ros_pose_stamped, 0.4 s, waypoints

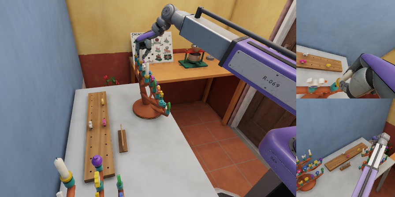R 478 -603 1161, 6 4 -100, 89 -45 4, 0, tips 15 41 121, 15 66 122, 7 33 70, -8 28 64, -17 31 57. Base. Camera 606 158 1468, -17 -78 -60, -98 19 4
pose: {position: {x: 0.4785, y: -0.6026, z: 1.1615}, orientation: {x: -0.851, y: -0.524, z: -0.037, w: 0.000}}
gripper: {position: 0.0000}
thumb: {thumb_x: 0.0152, thumb_y: 0.0410, thumb_z: 0.1213}
index: {index_x: 0.0155, index_y: 0.0656, index_z: 0.1224}
middle: {middle_x: 0.0068, middle_y: 0.0330, middle_z: 0.0704}
ring: {ring_x: -0.0075, ring_y: 0.0285, ring_z: 0.0641}
little: {little_x: -0.0165, little_y: 0.0313, little_z: 0.0565}
base: {forward: 0.0000, left: 0.0000, turn_left: 0.000}

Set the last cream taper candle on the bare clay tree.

pose: {position: {x: 0.4788, y: -0.6017, z: 1.1491}, orientation: {x: -0.851, y: -0.524, z: -0.037, w: 0.001}}
thumb: {thumb_x: 0.0172, thumb_y: 0.0534, thumb_z: 0.1157}
index: {index_x: 0.0171, index_y: 0.0539, index_z: 0.1198}
middle: {middle_x: 0.0068, middle_y: 0.0329, middle_z: 0.0700}
ring: {ring_x: -0.0078, ring_y: 0.0285, ring_z: 0.0622}
little: {little_x: -0.0162, little_y: 0.0310, little_z: 0.0578}
base: {forward: -0.0001, left: 0.0006, turn_left: 0.000}
